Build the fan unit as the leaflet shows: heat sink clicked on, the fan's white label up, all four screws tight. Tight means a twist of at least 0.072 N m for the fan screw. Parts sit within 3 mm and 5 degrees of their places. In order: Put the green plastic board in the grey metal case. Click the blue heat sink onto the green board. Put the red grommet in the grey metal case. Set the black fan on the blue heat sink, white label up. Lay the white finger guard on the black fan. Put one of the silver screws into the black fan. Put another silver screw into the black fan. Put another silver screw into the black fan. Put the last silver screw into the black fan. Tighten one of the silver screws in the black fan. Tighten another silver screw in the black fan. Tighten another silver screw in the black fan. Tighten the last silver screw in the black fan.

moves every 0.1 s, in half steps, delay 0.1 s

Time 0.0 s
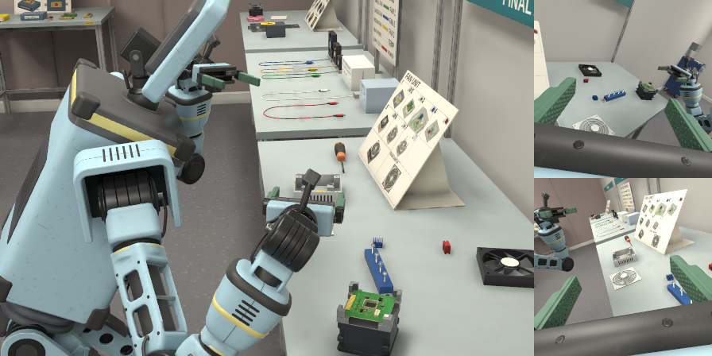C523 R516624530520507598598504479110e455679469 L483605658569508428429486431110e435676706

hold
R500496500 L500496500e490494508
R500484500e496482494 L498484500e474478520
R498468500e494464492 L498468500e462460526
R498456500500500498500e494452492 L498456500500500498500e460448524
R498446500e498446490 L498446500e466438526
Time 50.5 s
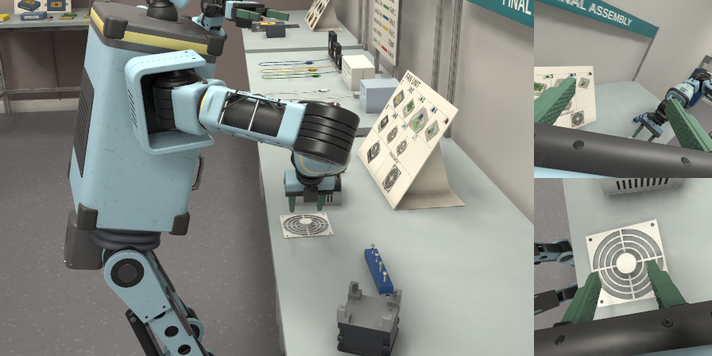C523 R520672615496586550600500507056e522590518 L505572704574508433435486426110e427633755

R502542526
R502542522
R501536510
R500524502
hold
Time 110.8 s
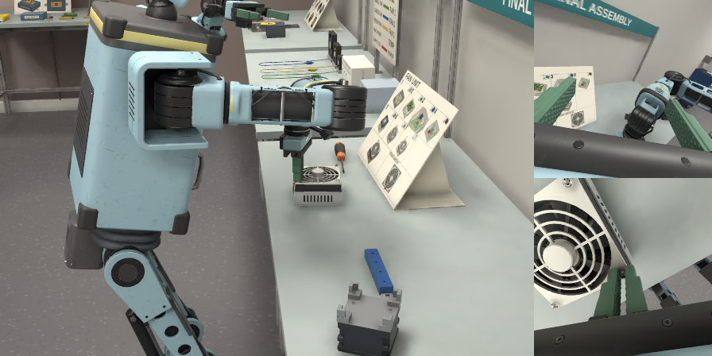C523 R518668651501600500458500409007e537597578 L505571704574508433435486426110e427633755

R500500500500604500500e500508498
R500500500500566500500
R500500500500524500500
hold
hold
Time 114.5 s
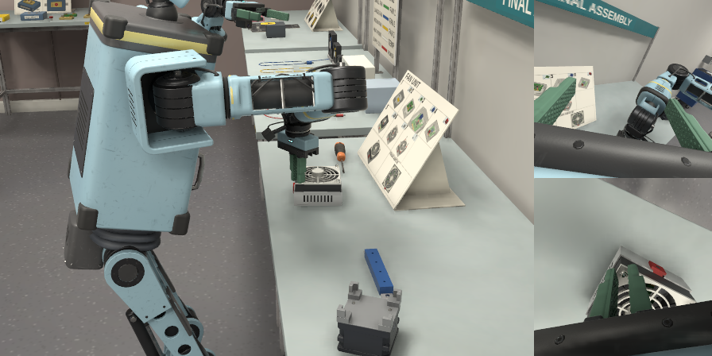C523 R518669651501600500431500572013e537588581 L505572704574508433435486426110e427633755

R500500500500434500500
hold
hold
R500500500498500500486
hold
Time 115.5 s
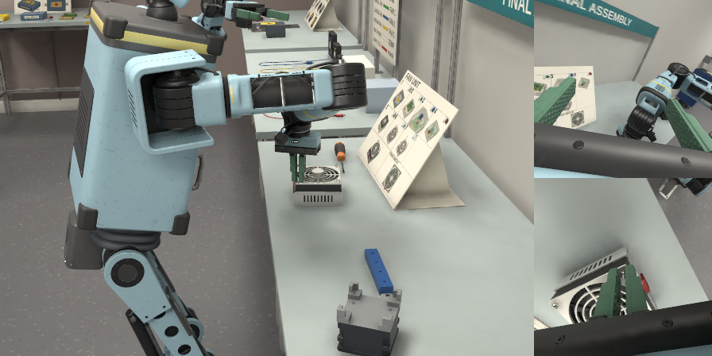C523 R518669651501600500407501537008e537587582 L505572704574508433435486426110e427633755

R500500500500608500500
R500500500500612500500e500502498
R500500500500612500500
R502500500500612500500
R502500500500612498500
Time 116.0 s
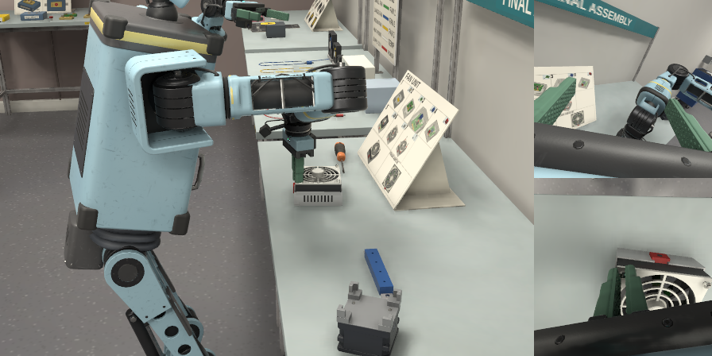C523 R517669651500600500481500598008e537589581 L505572704574508433435486426110e427633755

R502500500500612498500
R502500500500610500500e500502498
R500500500500612500500
R500500498500612498500
R500500500500612500500
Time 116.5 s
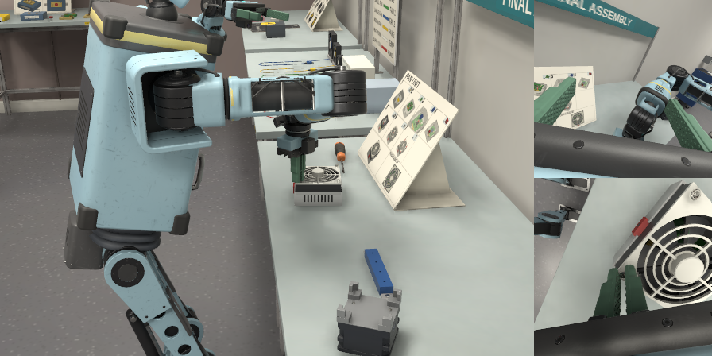C523 R518669651500600500575500566008e537590580 L505572704574508433435486426110e427633755

R500500500500612500500
R500500500500612500500e500504498
R500500500500612500500
R500500500500612500500
R498500500500612500500
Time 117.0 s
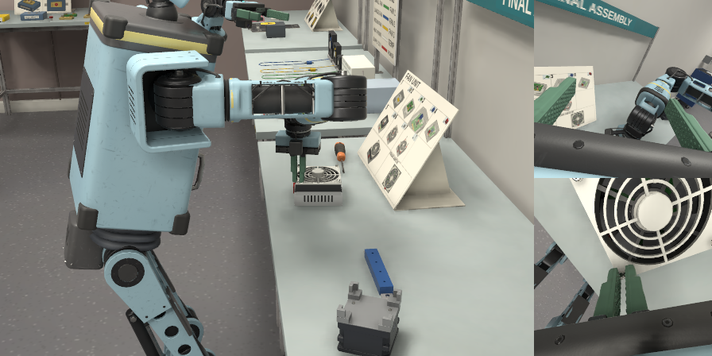C523 R518669651500600500595500467008e537593580 L505572704574508433435486426110e427633755

R498500500500612500500
R498500500500610500500e500506500
R498500500500612500500
R498500500500612500500
R498500500500612500500
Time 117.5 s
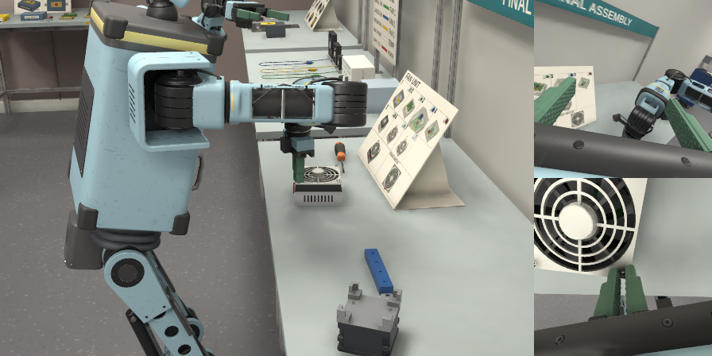C523 R518669651501600500519500402008e537595579 L505572704574508433435486426110e427633755

R498500500500612500500
R498500500500612500500e498510498
R498500502500612500500
R498500502500604500500
R500500502500566500500
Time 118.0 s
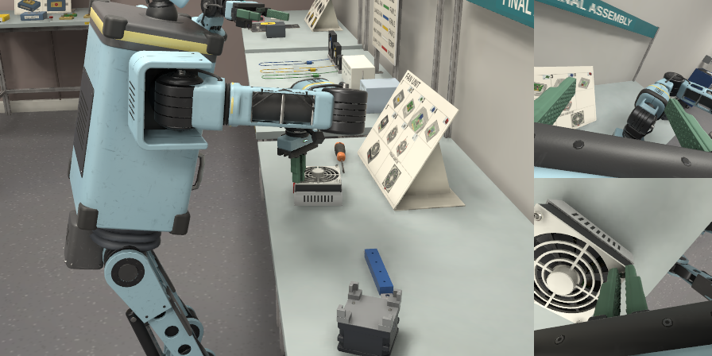C523 R518669651501600500425501434008e536599578 L505572704574508433435486426110e427633755

R500500500
hold
hold
R500500500502500500510
R500500500502500500506
hold
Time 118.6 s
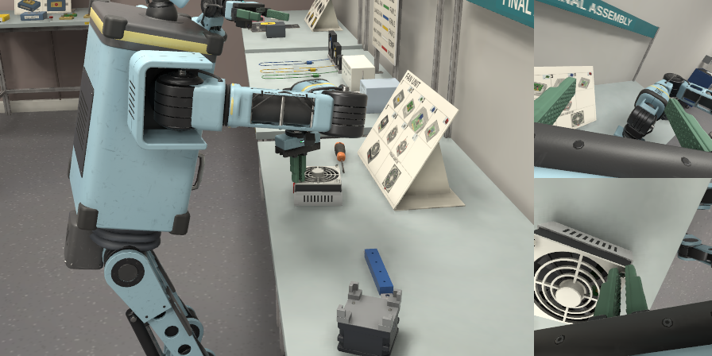C523 R518669651501600500414501449009e536600578 L505572704574508433435486426110e427633755

hold
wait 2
R500500500500454500500
R500500500498408500500e502482506
R500500500498390500500
R500500502500388502500
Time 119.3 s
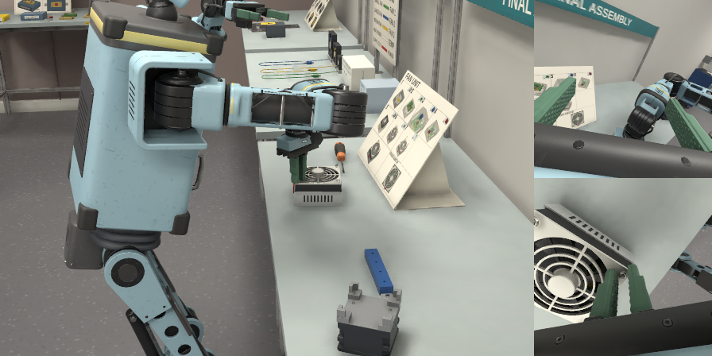C523 R518669651501600500435501424014e536599578 L505572704574508433435486426110e427633755

R500500500500388502500
R500498500500388500500
R500500500500388500500e502482504
R500500500500388500500
R500500500500388500500
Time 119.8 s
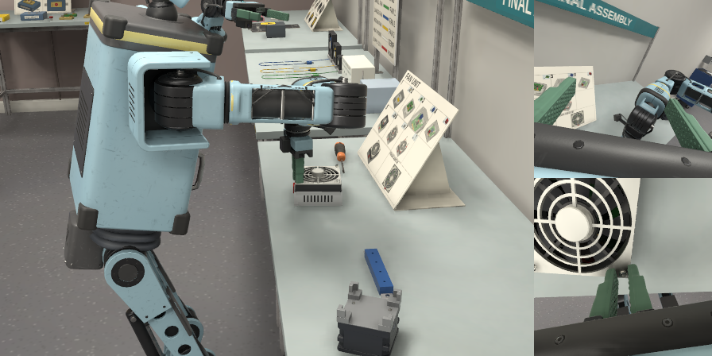C523 R518669651500600500533500406014e537595579 L505572704574508433435486426110e427633755

R498500500500388500500
R500500500500388500500
R500500500500388502500e500486502
R500500500500388502500
R502500500500388500500
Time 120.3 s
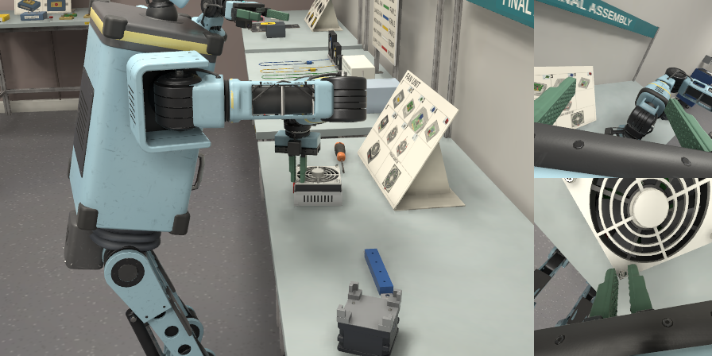C523 R517669651500600500598499482014e537593580 L505572704574508433435486426110e427633755

R500502500500388500500
R500498500500388500500
R500498500500388500500e500488502
R500500500500388500500
R500500500500388502500
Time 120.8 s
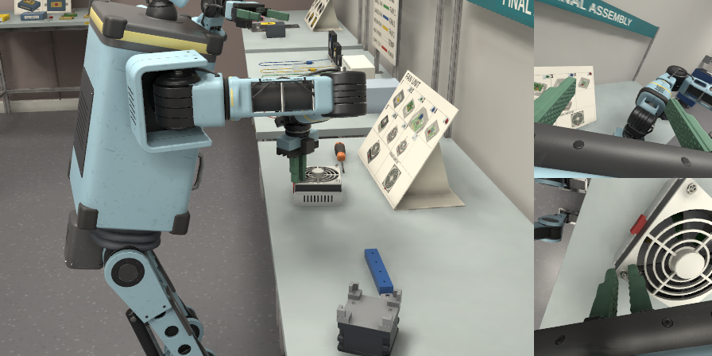C523 R518669651501600500565499576014e537590580 L505572704574508433435486426110e427633755

R500502500500388502500
R500500500500388500500e500490504
R500500500500388500500
R500498500500388500500
R500500500500390500500
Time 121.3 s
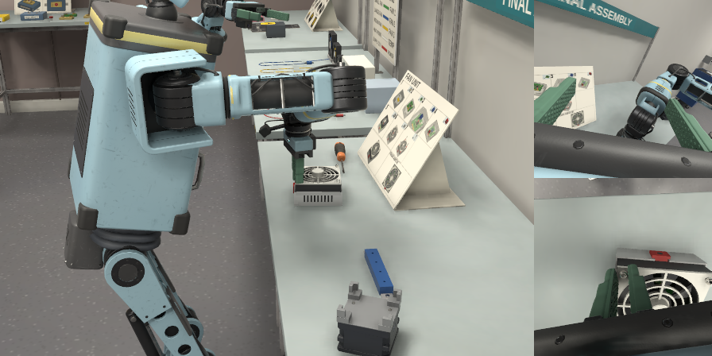C523 R518669651501600500466500594014e537588581 L505572704574508433435486426110e427633755

R500500500500388500500
R500500500500396500500e500490504
R500500500500436500500
R500500500500476500500
hold
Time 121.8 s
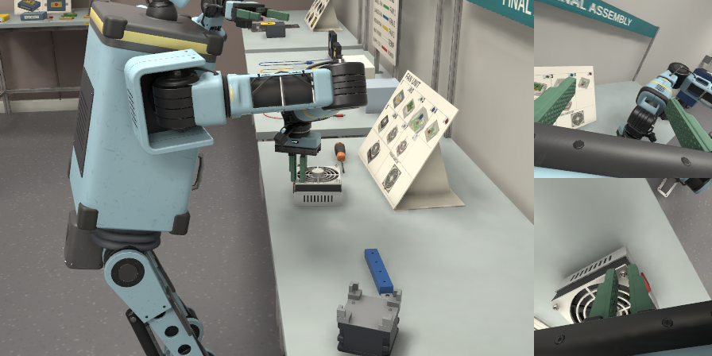C523 R518669651501600500405501532014e537587581 L505572704574508433435486426110e427633755

R500500500500500500486
hold
hold
hold
R500500500500508500500
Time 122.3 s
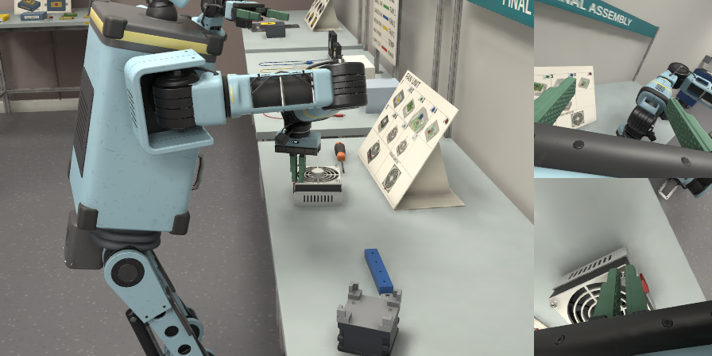C523 R518669651501600500405501530008e537587581 L505572704574508433435486426110e427633755

R500500500500546500500
R500500500500588500500
R500500500500608500500
R500500500500612500500
R500500500500612500500e500502500
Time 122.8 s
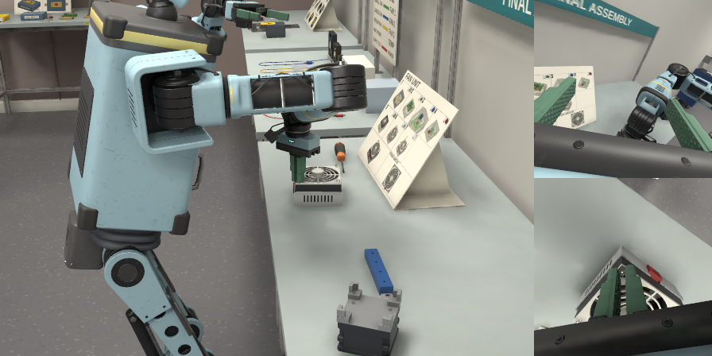C523 R518669651501600500434500575008e537588581 L505572704574508433435486426110e427633755

R500500500500612500500
R500500500500612500500
R500500500500612500500
R500500500500612500500e500504498
R500500500500612500500
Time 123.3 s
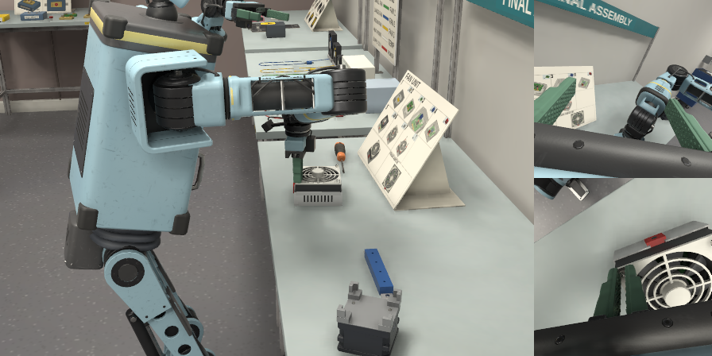C523 R518669651501600500533500595008e537590581 L505572704574508433435486426110e427633755

R500500500500612500500
R500500498500612500500
R500500498500612500500
R500500498500612500500e500504498
R500500500500612500500
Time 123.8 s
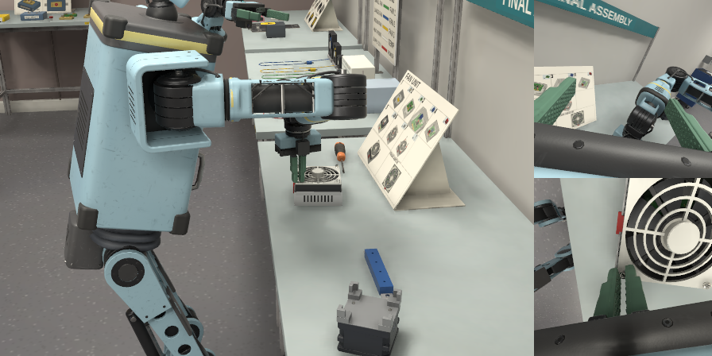C523 R518669651500600500598500519008e537592580 L505572705574508433435486426110e427633755

R500500500500612500500
R500500500500612500500
R500500500500612500500
R500500500500612500500e500506500
R500500500498612500500
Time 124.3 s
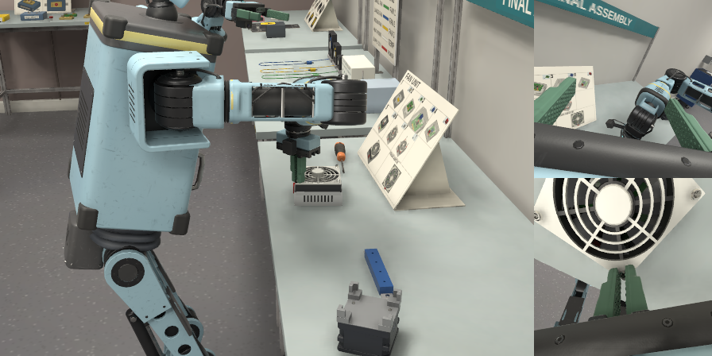C523 R518669651500600500566500425008e537595579 L505572704574508433435486426110e427633755

R500500500500612500500
R500500500500610500500
R500500500500612500500
R500500500500612500500e498508500
R500500500500612500500
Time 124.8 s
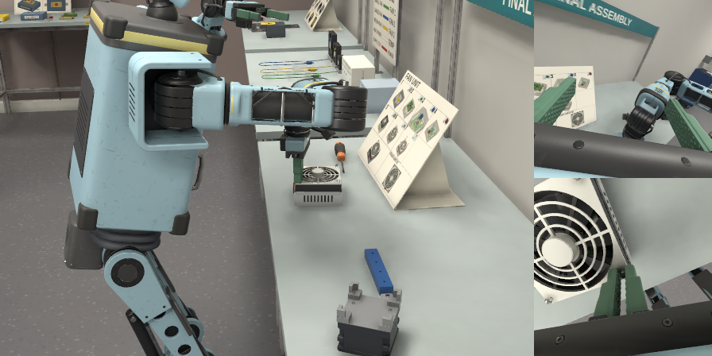C523 R518669651501600500468500405008e537598578 L505572704574508433435486426110e427633755

R500500500500604500500
R500500500500566500500
R500500500500524500500
hold
hold
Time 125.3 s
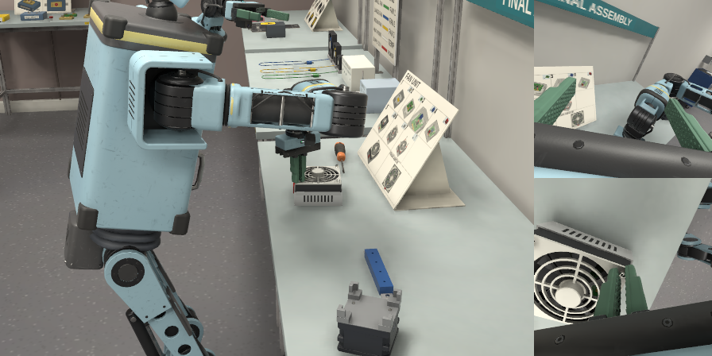C523 R518669651501600500414500449008e536600578 L505572704574508433435486426110e427633755

R500500500500500500510
R500500500500500500506
hold
hold
hold
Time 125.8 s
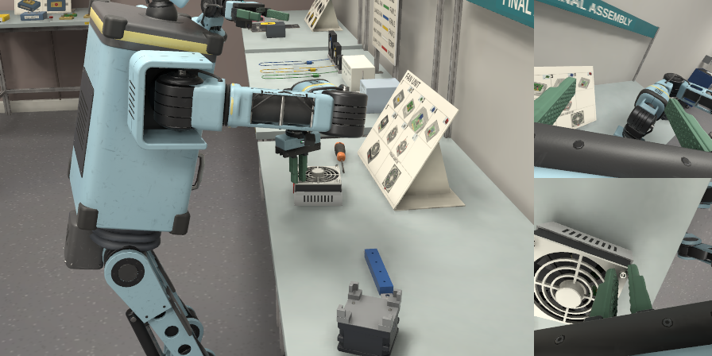C523 R518669651501600500414500450014e536600578 L505572704574508433435486426110e427633755

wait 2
R500500500500454500500
R500500500500406500500
R500500502500388500500e502482506
R500500502500388500500
R500500500500388500500
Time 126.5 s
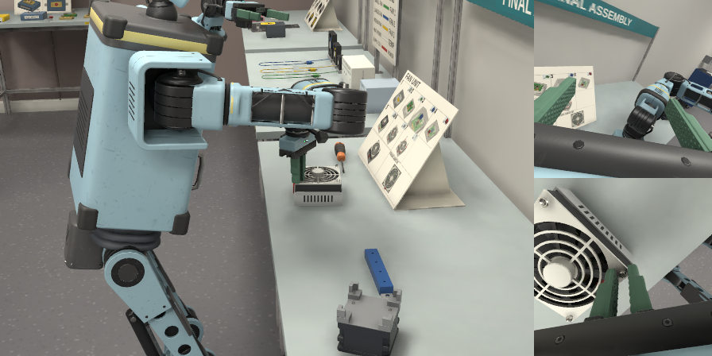C523 R518669651501600500453500412014e536598578 L505572704574508433435486426110e427633755

R500500498500388500500
R500500500500388500500e502484504
R500500500500388500500
R500500500500388500500
R500500500500388500500
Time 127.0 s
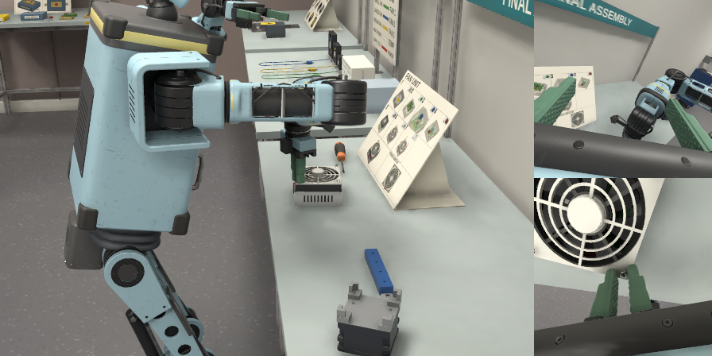C523 R518669651501600500552500415014e537594579 L505572704574508433435486426110e427633755

R500500500500388500500
R500500500500388500500e500486504
R500500500500388500500
R500498500500388500500
R498500500498390502500
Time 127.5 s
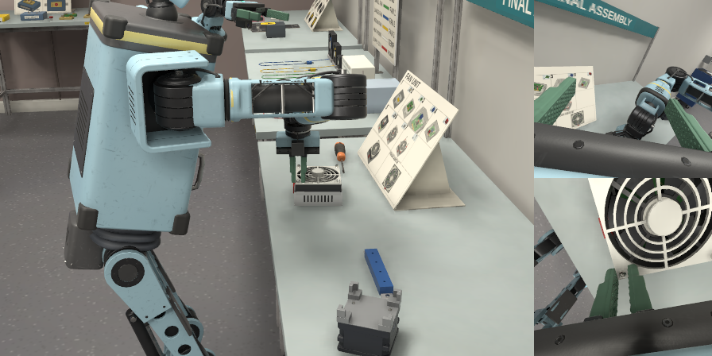C523 R518669651501600500600499503014e537592580 L505571704574508433435486426110e427633755

R500500500500388500500
R500500500500388500500e500488504
R500500500500388500500
R500500500500388500500
R500500500500388502500
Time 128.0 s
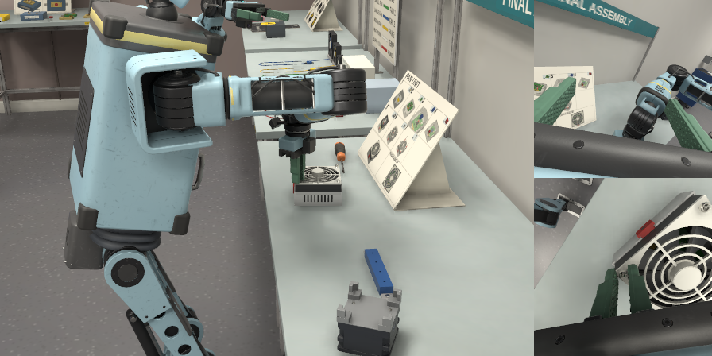C523 R518669651501600500548499588014e537590581 L505572704574508433435486426110e427633755

R502500500500388500500
R500500500500388500500e500490504
R500500500500388500500
R500500500500388500500
R500500500500388500500
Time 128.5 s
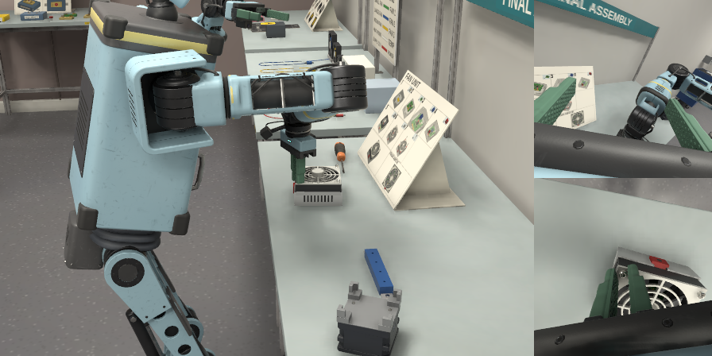C523 R518669651501600500448500585014e537588581 L505572704574508433435486426110e427633755

R500500500500396500500
R500500500498436500500
R500500500498476500500
R500500500500496500500
R500500500500500500486
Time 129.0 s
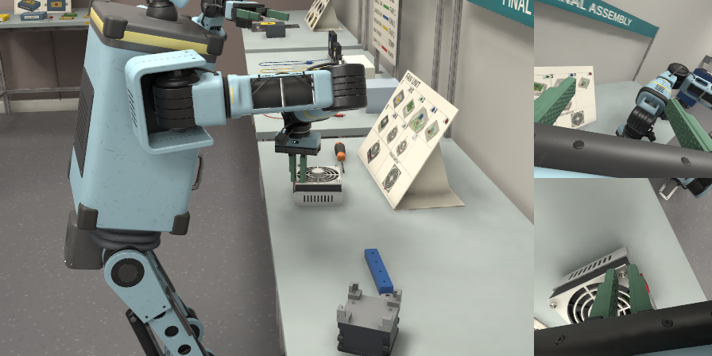C523 R518669651501600500405501530014e537588582 L505572704574508433435486426110e427633755

hold
hold
hold
R500500500500508500500
R500500500500548500500e500496500
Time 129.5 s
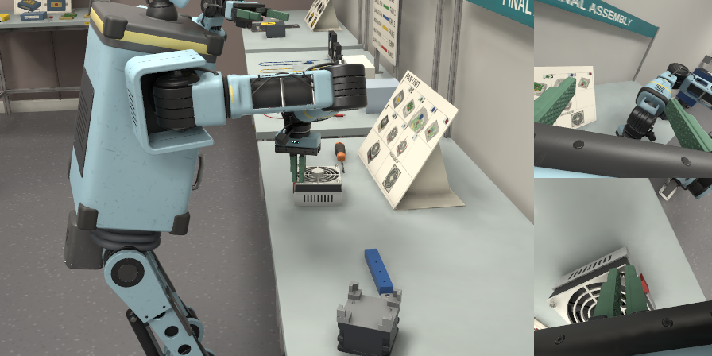C523 R518669651501600500405501531008e537588582 L505572704574508433435486426110e427633755

R500500500500588500500
R500500500500608500500
R500500500500612500500
R500500500500612500500
R500500500500612498500e500500498
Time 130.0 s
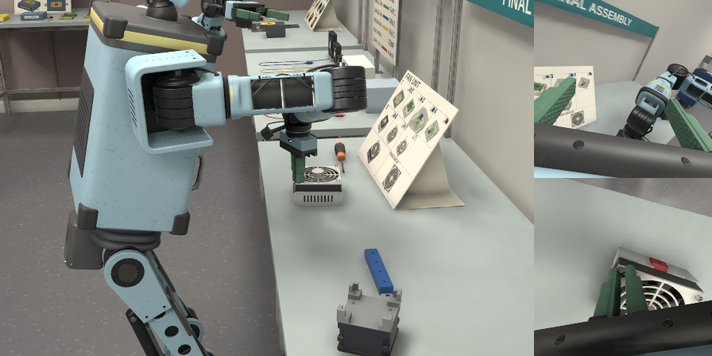C523 R518669651500600500461500592008e537589581 L505572704574508433435486426110e427633755

R500500500500612498500
R500500500500612500500
R500500500500612500500
R500500500500612500500
R500500500500612500500e500502498
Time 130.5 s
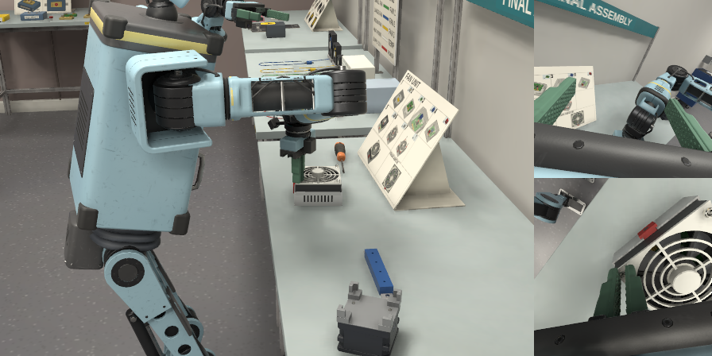C523 R518669651500600500560500580008e537590581 L505572704574508433435486426110e427633755

R500500500500610498500
R500500500500612498500
R500500500500612500500
R500500500500612500500
R500500500500612500500
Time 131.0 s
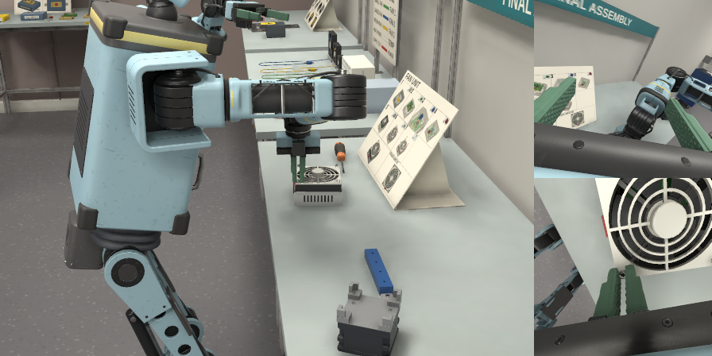C523 R518669651500600500599500488008e537592580 L505572704574508433435486426110e427633755

R500500500500612498500e500504498
R500500500500612498500
R500500500500612500500
R500500500500612500500
R500500500500612500500e500508498
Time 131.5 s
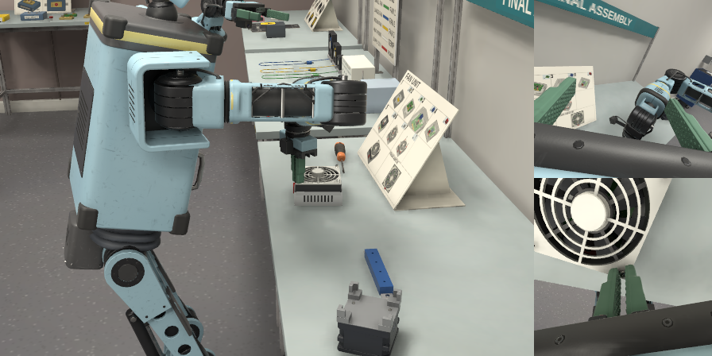C523 R518669651500600500540500408008e537595579 L505572704574508433435486426110e427633755

R500500500500612500500
R500500500500612500500
R500500500500612500500
R500500500500612500500
R500500500500604500500e498508498
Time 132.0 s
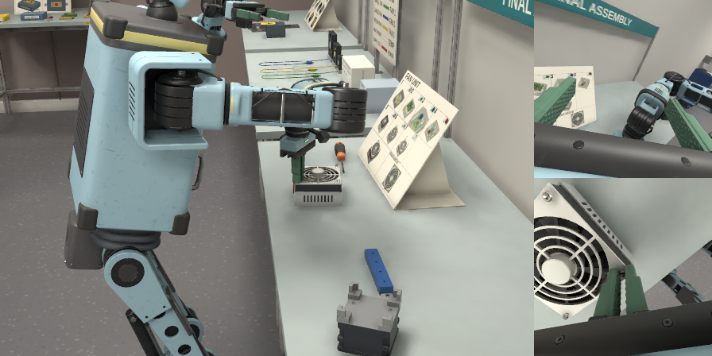C523 R518669651500600500440500420008e537598578 L505572704574508433435486426110e427633755

R500500500500566500500
R500500500500524500500
hold
hold
R500500500500500500510
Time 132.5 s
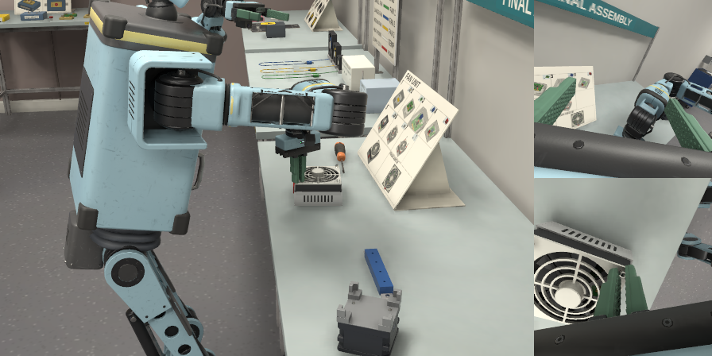C523 R518669651500600500414500450008e536600578 L505572704574508433435486426110e427633755

R500500500500500500506
hold
hold
hold
hold
R500500500500456500500
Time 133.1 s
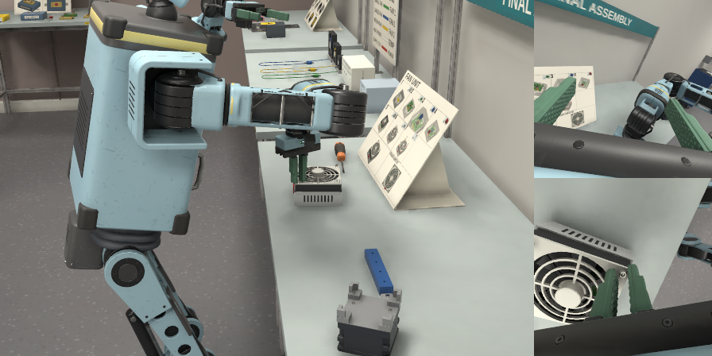C523 R518669651500600500414500450014e536600578 L505572704574508433435486426110e427633755

R500500500500412500500
R500500500500396500500
R500500500500396500500e502484504
R500500500500396500500
R500498500500396500500
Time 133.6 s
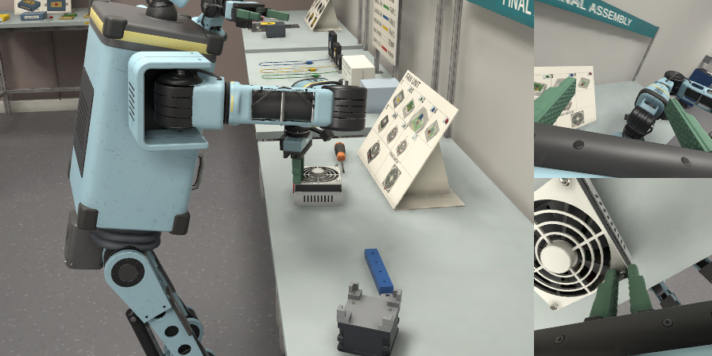C523 R518669651501600500477500403014e537597578 L505572704574508433435486426110e427633755

R500500500500394500500
R500500500500394500500
R500500500500396500500e502484504
R500498500500396500500
R500500500500394500500
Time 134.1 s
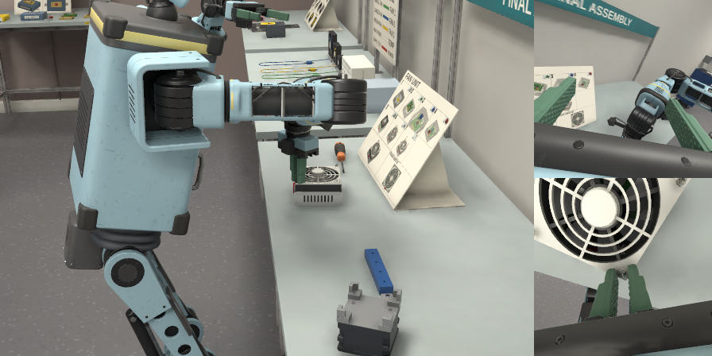C523 R518669651501600500568499427014e537594579 L505572704574508433435486426110e427633755

R500500500500396500500
R500500500500396500500
R500500500500396502500
R500500500500394502500e500486504
R500500500500394500500
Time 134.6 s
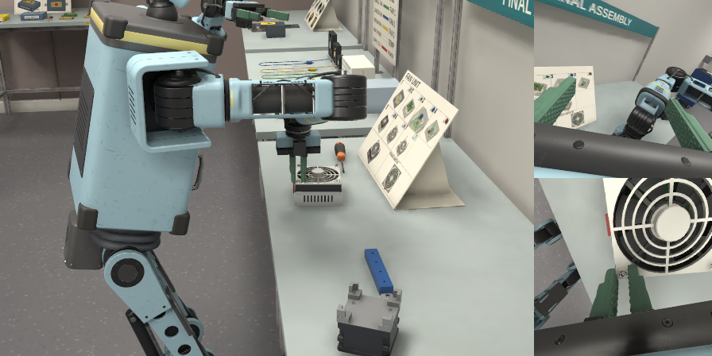C523 R518669651500600500599500516014e537592580 L505572704574508433435486426110e427633755

R500498500500396500500
R500500500500396500500
R500500500500396500500
R500500500500402500500
R500500500500438500500
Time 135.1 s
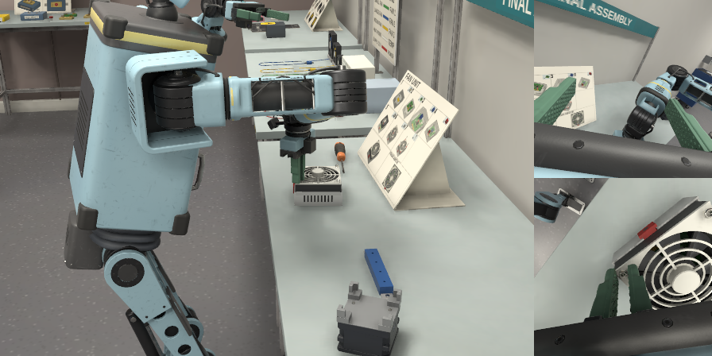C523 R518669651501600500543500591014e537590581 L505572704574508433435486426110e427633755

R500500500500478500500
hold
R500500500500500500486
hold
hold
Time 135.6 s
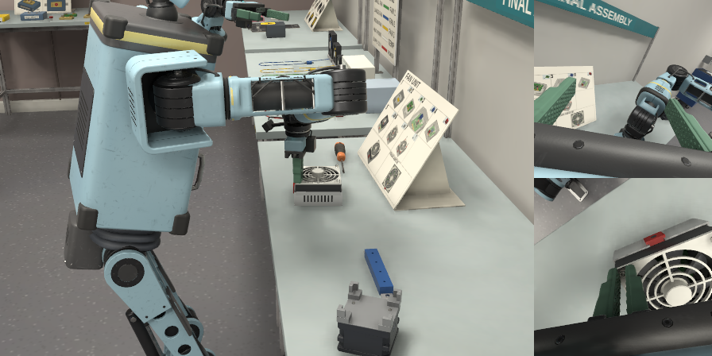C523 R518669651501600500525500597008e537590581 L505572704574508433435486426110e427633755

hold
R500500500500508500500
R500500500500544500500e500496502
R500500500500582500500
R500500500500602500500
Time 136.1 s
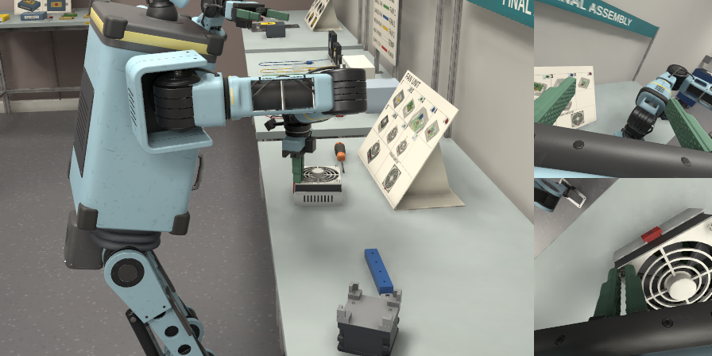C523 R518669651501600500546500589007e537589581 L505572704574508433435486426110e427633755

R500500500500604500500
R500500500500604500500
R500500500500606500500e500504498
R500500500500606500500
R500500500500604500500
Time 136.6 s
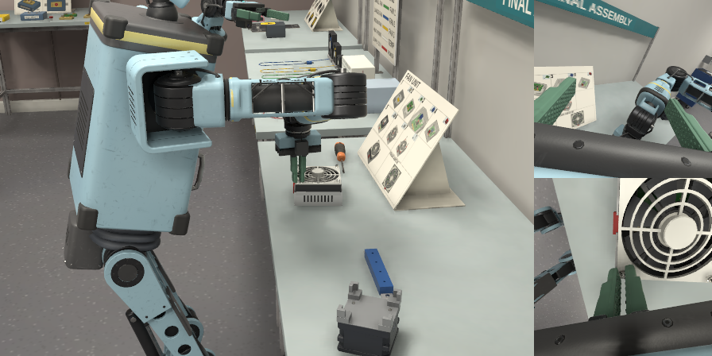C523 R518669651500600500599500512007e537591580 L505572704574508433435486426110e427633755

R500500500500604500500
R500500500500604500500
R500500500500606500500e500504498
R500500500500606498500
R500500500500606498500
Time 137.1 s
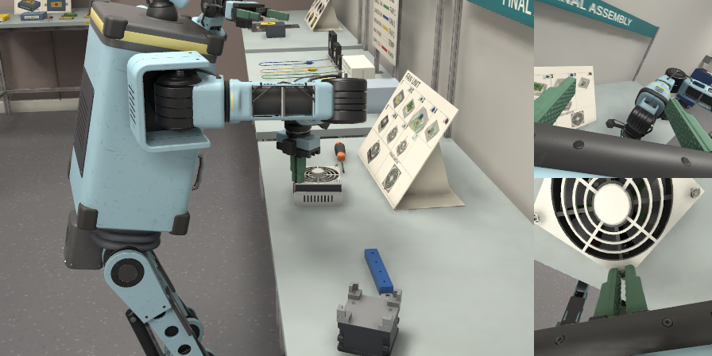C523 R518669651500600500565500424007e537594579 L505572704574508433435486426110e427633755

R500500500500604500500
R500500500500604500500
R500500500500604500500
R500500500500606500500e498508498
R500500500500606500500
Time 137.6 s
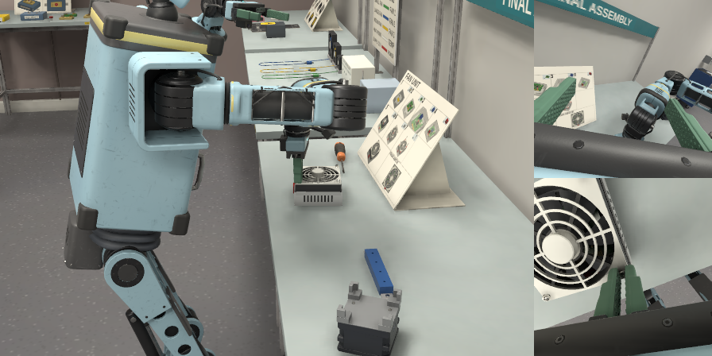C523 R518669651501600500473500404007e537597579 L505572704574508433435486426110e427633755

R500500500500604500500
R500500500500598500500
R500500500500562500500
hold
R500500500500504500500
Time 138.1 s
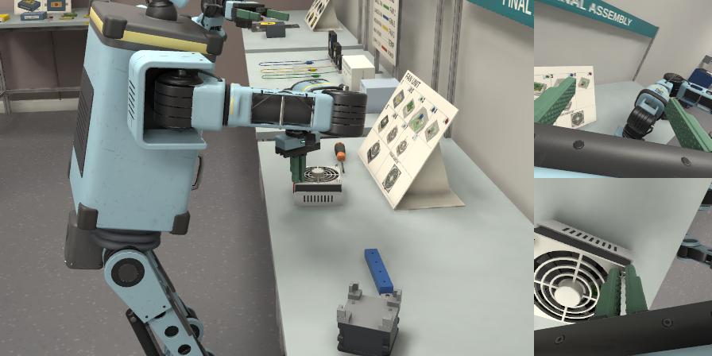C523 R518669651501600500414501449007e536600578 L505572704574508433435486426110e427633755

hold
hold
R500500500500500500510
R500500500500500500507
hold
hold
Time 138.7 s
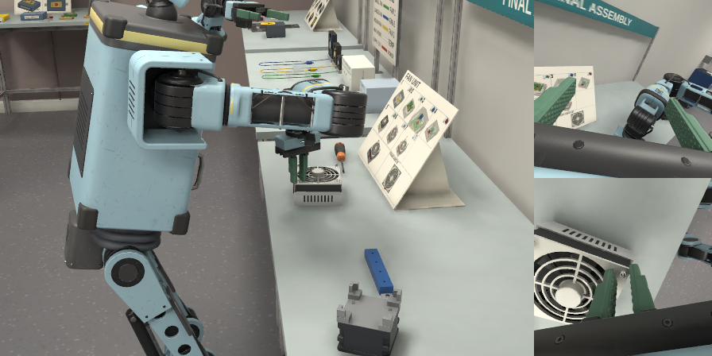C523 R518669651501600500414501449015e536600578 L505572704574508433435486426110e427633755

hold
hold
R500500500500454500500e502488502
R500500500500408500500
R500500500500390500500
R500500500500396500500
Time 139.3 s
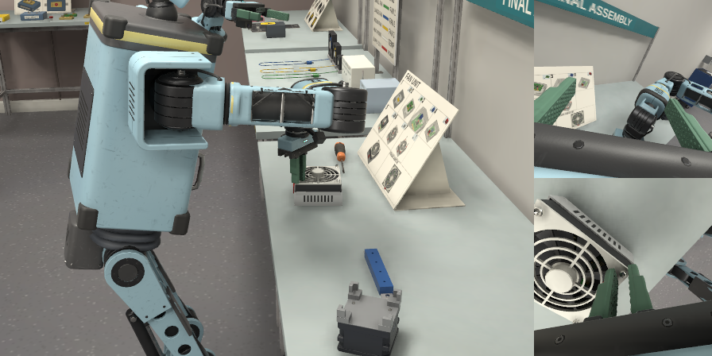C523 R518669651501600500443500418014e537598578 L505572704574508433435486426110e427633755

R500500500500434500500
R500500500500476500500
hold
R500500500500500500486
hold
